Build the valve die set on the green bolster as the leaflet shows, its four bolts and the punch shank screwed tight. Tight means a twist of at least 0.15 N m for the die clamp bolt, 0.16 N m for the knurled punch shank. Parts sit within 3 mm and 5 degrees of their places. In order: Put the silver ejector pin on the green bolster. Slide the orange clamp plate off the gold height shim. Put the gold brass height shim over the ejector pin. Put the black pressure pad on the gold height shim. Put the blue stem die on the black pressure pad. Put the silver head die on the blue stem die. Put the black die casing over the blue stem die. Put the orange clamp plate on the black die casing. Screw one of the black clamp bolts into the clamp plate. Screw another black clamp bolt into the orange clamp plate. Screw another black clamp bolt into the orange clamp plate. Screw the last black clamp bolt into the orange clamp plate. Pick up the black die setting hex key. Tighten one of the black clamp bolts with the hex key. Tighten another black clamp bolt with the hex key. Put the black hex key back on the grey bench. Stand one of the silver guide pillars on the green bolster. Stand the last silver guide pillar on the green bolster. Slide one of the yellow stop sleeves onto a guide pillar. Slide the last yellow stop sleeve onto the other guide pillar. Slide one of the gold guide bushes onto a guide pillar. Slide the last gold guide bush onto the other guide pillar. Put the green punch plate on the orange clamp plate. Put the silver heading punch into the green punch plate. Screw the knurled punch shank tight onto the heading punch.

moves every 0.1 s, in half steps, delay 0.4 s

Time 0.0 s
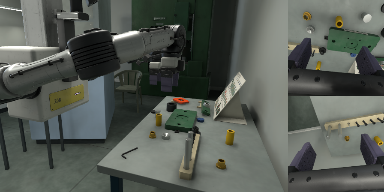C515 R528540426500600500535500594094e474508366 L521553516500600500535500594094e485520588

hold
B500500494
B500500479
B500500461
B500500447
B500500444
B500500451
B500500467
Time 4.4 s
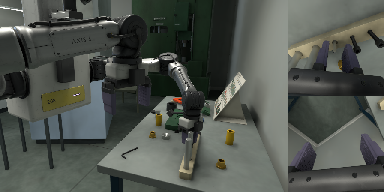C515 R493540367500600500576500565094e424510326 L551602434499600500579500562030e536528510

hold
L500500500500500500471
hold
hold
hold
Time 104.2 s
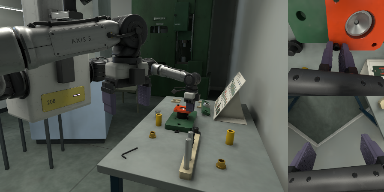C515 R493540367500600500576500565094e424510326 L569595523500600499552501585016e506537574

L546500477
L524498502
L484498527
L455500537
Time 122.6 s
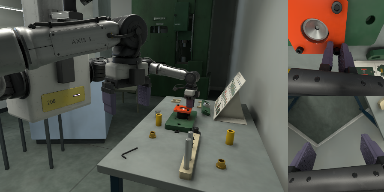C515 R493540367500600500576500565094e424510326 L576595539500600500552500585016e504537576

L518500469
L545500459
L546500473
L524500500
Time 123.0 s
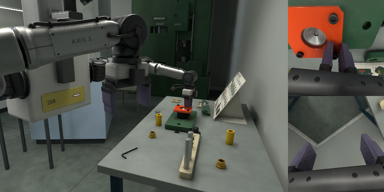C515 R493540367500600500576500565094e424510326 L572594541501600500552499586016e501537578

L482500525
L454500535
L454500521
L476500494
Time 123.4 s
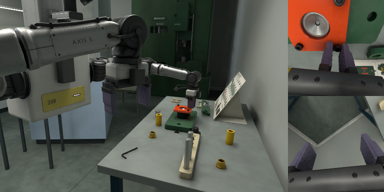C515 R493540367500600500576500565094e424510326 L579594537500600501552499586015e507538573

L516500469
L545500459
L546500473
L524500500
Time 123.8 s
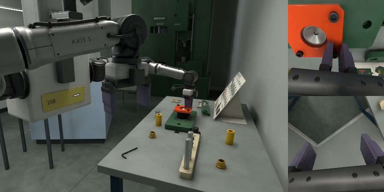C515 R493540367500600500576500565094e424510326 L572595541501600500552500586015e501537578

L484500525
L454500535
L454500521
L474498494
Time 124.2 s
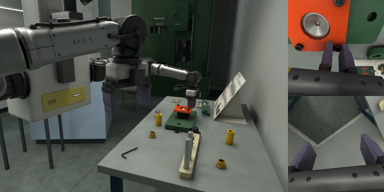C515 R493540367500600500576500565094e424510326 L579594537500600501552499586015e506539573

L516498469
L545500459
L544500475
L524500500
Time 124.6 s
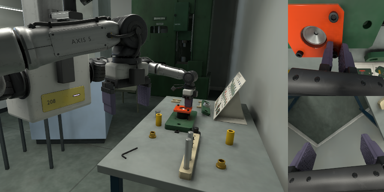C515 R493540367500600500576500565094e424510326 L573595541501600500552500586015e501537578

L484500525
L454502535
L452500521
L474500494
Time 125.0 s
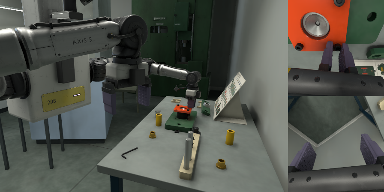C515 R493540367500600500576500565094e424510326 L579594537500600501552499586015e506539573

L516500469
L547500459
L546500473
L524500500
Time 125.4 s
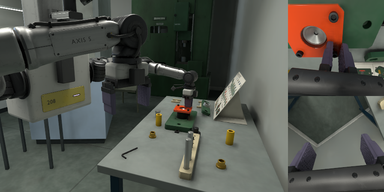C515 R493540367500600500576500565094e424510326 L572594541501600500552499586016e500537579

L484500525
L454500535
L452500521
L474500494
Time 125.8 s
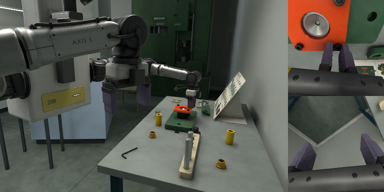C515 R493540367500600500576500565094e424510326 L579594537500600500552499586015e506539573

L516500471
L545500459
L546500473e538508469
L528500496e519498485
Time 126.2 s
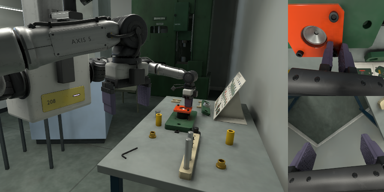C515 R493540367500600500576500565094e424510326 L573594541501600500552500586015e501537578

L495500510
L473502512
L475502508
hold
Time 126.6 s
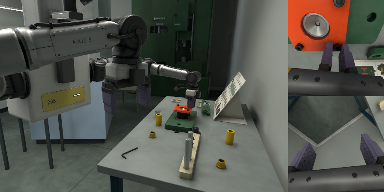C515 R493540368500600500576500565094e424510326 L578594537500600501551499586015e506539574

hold
hold
hold
hold
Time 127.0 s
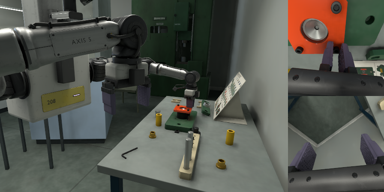C515 R493540367500600500576500565094e424510326 L576595539500600500552499586015e504537576

R500496500 L500496498
R500486500e500486500 L500486498e500486500
R500472500e500470500 L500470498e500470500
R500458498e500458500 L500456498e500458500
R500448498e500454500 L500446500e498456502
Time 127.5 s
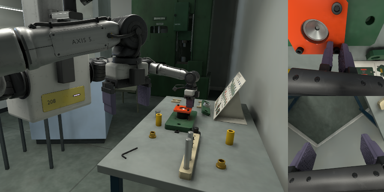C515 R493540367500600500576500565094e424510326 L576594539500600500552500586016e504537576

R500446500e500452502 L500446502e498454502
R500456502e500456502 L500456502e500458500
R500462500e500462500 L500462500e500462500
R500460500e500462500 L498462500e500462500
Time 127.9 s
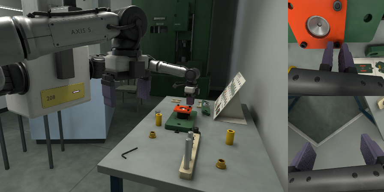C515 R493533367500600500576500565094e424502326 L576587538501600500552500586015e504530576

R500460500e500462500 L500460500e500460500
R500462500e500462500 L500462500e500462500
R500462500e500462500 L500464500e500462500
R500466500e500464500 L500466500e500462500
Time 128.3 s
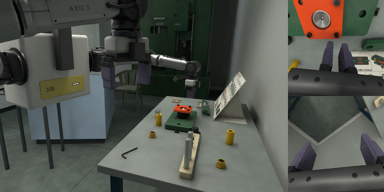C515 R493525367500600500576500565094e424495326 L576579539500600500552500586015e503523576

R500466500e500466500 L500466500e500464500
R500470500e500468498 L500470500e500468500
R500482500e500474498 L500482500e502472498
hold
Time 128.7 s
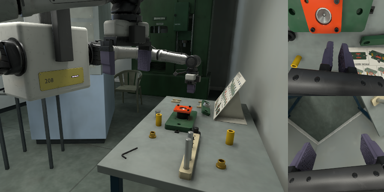C515 R493515367500600500576500565094e424485326 L576569538500600500552500586015e503513576

hold
hold
hold
hold
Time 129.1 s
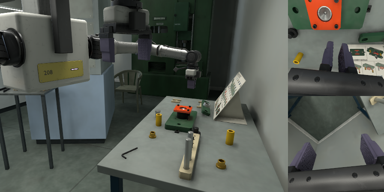C515 R493510367500600500576500565094e424480326 L576565538500600500552500586015e504507576

L497486484500500500520
L491476461
L486480433
L482490411
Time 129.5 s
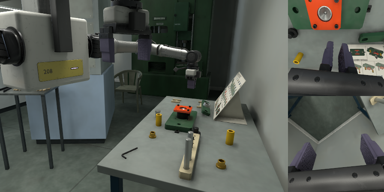C515 R493510367500600500576500565094e424480326 L576565538500600500552500586015e504507576

L479496398
L477500396
L477504396
L477506396
